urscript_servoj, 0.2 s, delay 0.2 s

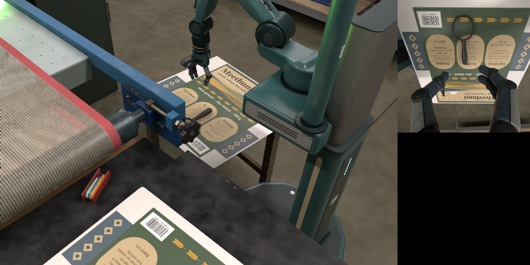R joints 7 -19 41 124 1 14 15, 463 41 813, 0 0 -100, 100 -7 0, 50, tips 0 -33 122, 10 32 123, -10 32 123. Torso joints 678. Camera -382 937 1701, 50 -53 -69, -72 -69 1
servoj([0.1255, -0.3356, 0.7160, 2.1727, 0.0221, 0.2512, 0.2602])
rq_move(135)
set_thumb([0.000, -0.033, 0.122])
set_index([0.010, 0.032, 0.123])
set_middle([-0.010, 0.032, 0.123])
set_torso([0.678])

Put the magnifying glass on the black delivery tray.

servoj([0.1294, -0.3414, 0.7225, 2.1702, 0.0225, 0.2468, 0.2618])
rq_move(134)
set_thumb([0.000, -0.032, 0.122])
set_torso([0.635])
